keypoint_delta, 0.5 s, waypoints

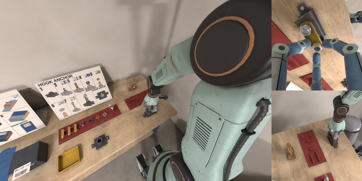R 102 574 341, 0 100 -1, -49 0 -87, 28, tips 0 -22 146, 19 11 146, -19 11 146. Base. Camera 675, 0 75 66, 100 0 0

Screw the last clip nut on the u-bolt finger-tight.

R500500499496499495504500509t500504500i497498500m504498500 B500500500
